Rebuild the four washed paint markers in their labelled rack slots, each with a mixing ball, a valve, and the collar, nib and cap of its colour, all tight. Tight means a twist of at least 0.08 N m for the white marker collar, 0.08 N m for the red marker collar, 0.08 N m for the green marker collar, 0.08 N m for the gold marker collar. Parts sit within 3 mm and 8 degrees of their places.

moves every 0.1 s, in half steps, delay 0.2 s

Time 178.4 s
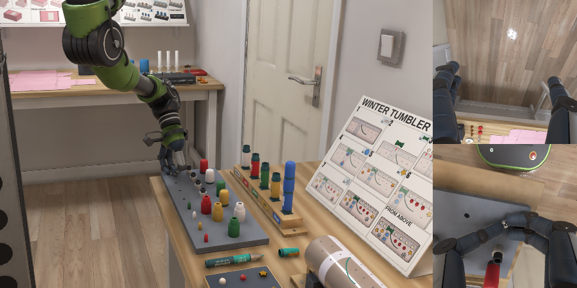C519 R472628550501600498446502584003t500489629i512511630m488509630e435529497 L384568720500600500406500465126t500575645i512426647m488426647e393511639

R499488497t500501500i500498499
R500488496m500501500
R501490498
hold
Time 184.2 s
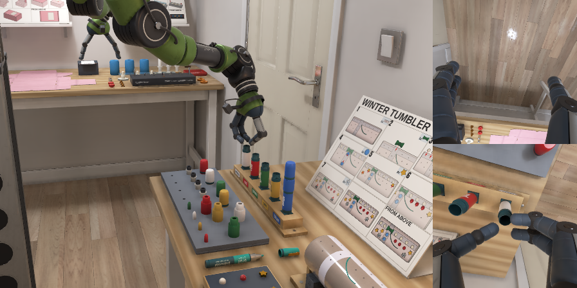C519 R525605555500600500442500582015t500483629i512516631m488515630e458520511 L384568720500600500406500465126t500575645i512426647m488426647e393511639

hold
R499486497
R494474498
R478472495
R455478494
R436488492
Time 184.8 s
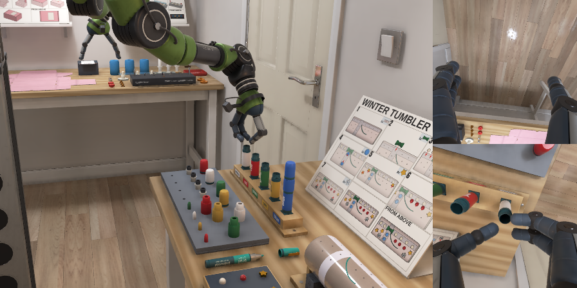C519 R525603555501600500442500582016t500483629i512516631m488516630e458520510 L384568720500600500406500465126t500575645i512426647m488426647e393511639

R425494492500502500500
R416500492
R410502492500504500500
R407506493
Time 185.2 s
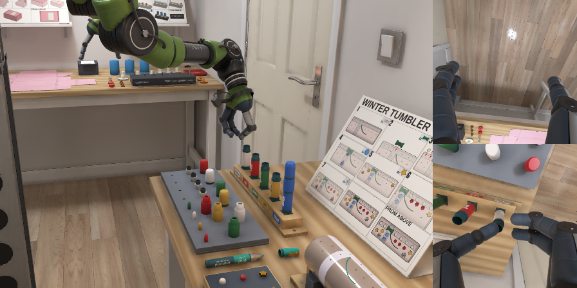C519 R516601555501600500442501582016t500483629i512516631m488516630e450524505 L384568720500600500406500465126t500575645i512426647m488426647e393511639

R409512494
R411516495501502503500
R415520494
R424522494
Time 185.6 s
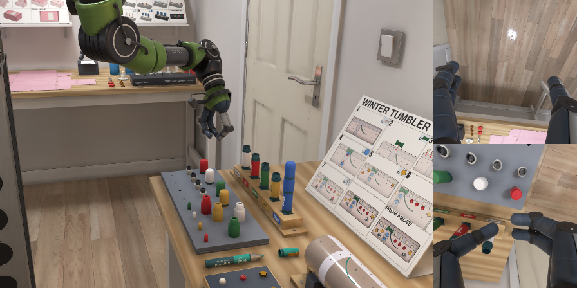C519 R501602554501600500444501583016t500483629i512516631m488516630e441527499 L384568720500600500406500465126t500575645i512426647m488426647e393511639

R436526492
R453530493
R470530494
R485522496
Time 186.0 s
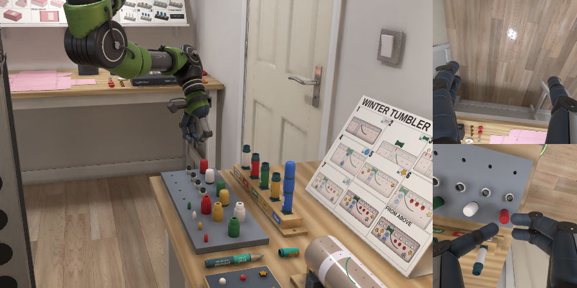C519 R487605553500600500444500583016t500483629i512516631m488516630e436529494 L384568720500600500406500465126t500575645i512426647m488426647e393511639

hold
hold
hold
Rt500499501m500500501
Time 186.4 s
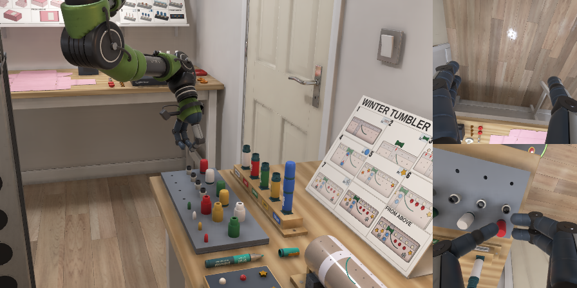C519 R483610553500600500444500583016t500483629i512516631m488516630e435529493 L384568720500600500406500465126t500575645i512426647m488426647e393511639

Rt500493507i500507506m500507507
Rt500475517i500524516m500524516
Rt500455517i500540517m500539517
Rt500453510i500546510m500546510
Ri500533502
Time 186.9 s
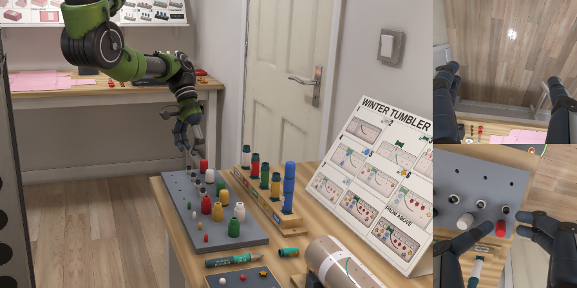C519 R483610553500600500444500583042t500469641i512529642m488529642e435529493 L384568720500600500406500465126t500575645i512426647m488426647e393511639

hold
Rt500491498i500511498m500511498
hold
R499500497t500502499i500498499m500498499
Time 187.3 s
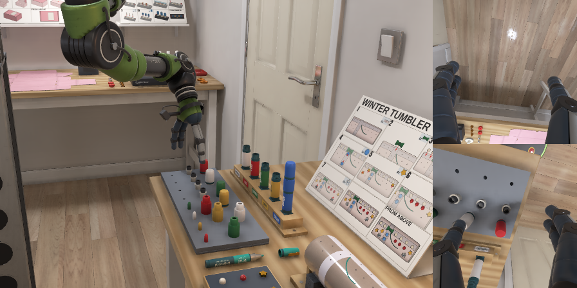C519 R483610553500600500444500583121t500429647i512568648m488568648e435529493 L384568720500600500406500465126t500575645i512426647m488426647e393511639

R499504497t500511500i500489500m500489500
R499510497
R501514498t500511499i500489499m500490499
R501516498t500510499i500490499m500490499
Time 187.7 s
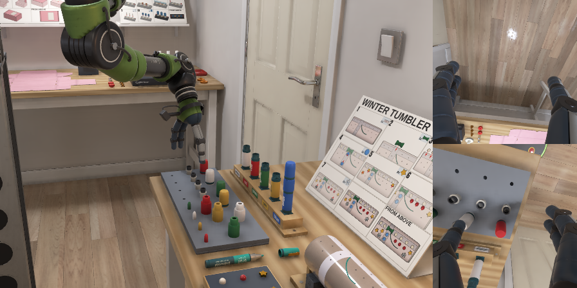C519 R483610553500600500444500583115t500433646i512565647m488565647e435529493 L384568720500600500406500465126t500575645i512426647m488426647e393511639

R500516500t500511500i500489500m500490500
R498516499t500512500i500488500m500489500
R498516499t500512500i500487500m500488500
R499516497t500512500i500488500m500489500
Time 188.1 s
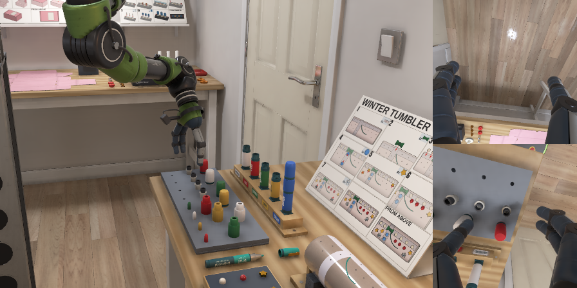C519 R483613553500600500444500583091t500445646i512553647m488553647e436529494 L384568720500600500406500465126t500575645i512426647m488426647e393511639

R500518496t500512500i500488500m500488500
R500520496t500512500i500488500m500488500
R501522498t500512500i500488500m500488500
R500522500t500512500i500488500m500488500
